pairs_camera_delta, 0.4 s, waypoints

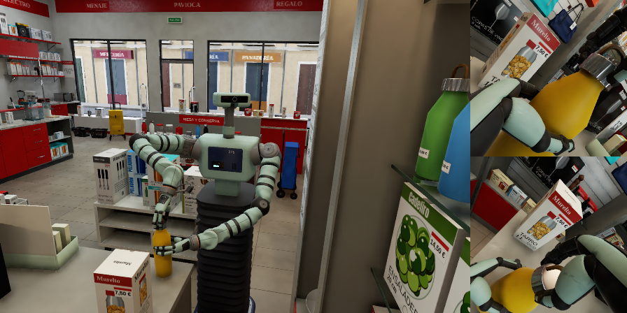R -282 267 1082, -4 96 27, -36 24 -90, 34, tips 4 16 103, 19 59 105, 5 66 105. L -298 351 1109, -98 -8 17, 18 -26 95, 59, tips 14 -5 105, 18 -77 107, 3 -76 105. Camera 788, 3 -96 -27

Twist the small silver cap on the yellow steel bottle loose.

R: position x=-1 y=+0 z=+0 rotation rx=+1.7 ry=-27.4 rz=-7.9 grip=-10 thumb thumb_x=+8 thumb_y=+3 thumb_z=+1 index index_x=-1 index_y=+3 index_z=+0 middle middle_x=-1 middle_y=+0 middle_z=+0 | L: position x=+3 y=+2 z=+0 rotation rx=+0.2 ry=+0.2 rz=+0.1 grip=-15 thumb thumb_x=+1 thumb_y=-40 thumb_z=-9 index index_x=-1 index_y=+16 index_z=+1 middle middle_x=+0 middle_y=+15 middle_z=-2
